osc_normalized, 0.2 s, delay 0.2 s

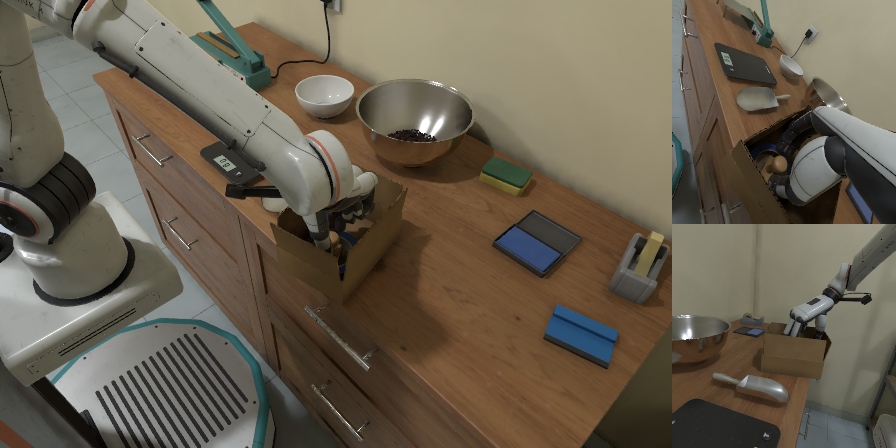R 410 -268 73, 6 -3 -100, 79 62 3, 43, tips 22 34 177, 34 98 178, 9 99 178, -14 58 90, -31 57 80. Camera 35 -706 681, 47 53 -71, 75 -67 0

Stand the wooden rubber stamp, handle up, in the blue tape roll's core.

[0.003, -0.002, 0.144, 0.000, 0.000, 0.000, 0.37, 0.000, 0.000, 0.000, 0.000, 0.000, 0.000, 0.000, 0.000, 0.000, 0.000, -0.007, 0.006, 0.001, -0.001, 0.009]
